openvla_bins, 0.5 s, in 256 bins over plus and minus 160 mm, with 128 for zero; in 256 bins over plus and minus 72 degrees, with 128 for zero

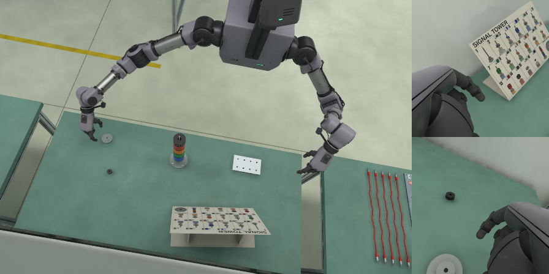R -574 -23 1461, 12 44 89, -27 88 -40, 45, tips 15 5 122, 24 87 123, 5 43 74, -11 40 66, -27 37 60. L 440 124 1244, -32 27 91, 38 -84 39, 48, tips 15 -3 124, 24 -90 126, 5 -43 74, -11 -40 66, -27 -38 59. Base. Camera 1452, 10 -40 -91

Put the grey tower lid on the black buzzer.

121 127 131 128 128 129 120 128 128 128 128 128 128 128 128 128 128 128 128 128 128 128 128 128 128 128 128 128 128 128 128 128 128 128 128 128 128 128 128 128 128 128 128 128 128 128 128
